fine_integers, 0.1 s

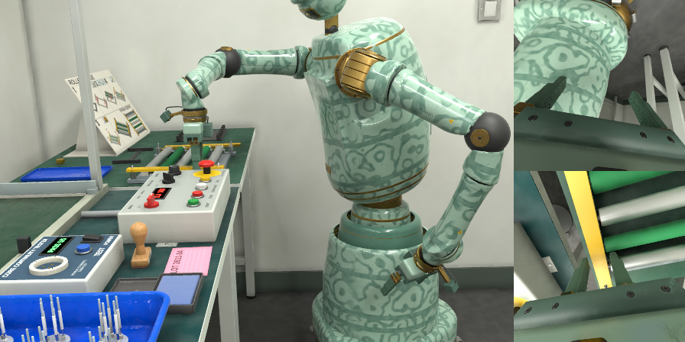R 544 73 808, 0 0 -100, -19 -98 0, 36. L 28 258 485, 23 -59 -77, 93 37 -1, 110. Base. Camera 547 1545 1165, -11 -96 -25, -99 12 -4
54401,7313,80825,31243,-2976,54,3647,2773,25829,48476,14176,20976,-5147,11000,0,0,0

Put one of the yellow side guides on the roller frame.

54417,7334,80731,31258,-3005,2,3800,2784,25816,48491,14178,20979,-5141,11000,-9,-1,2
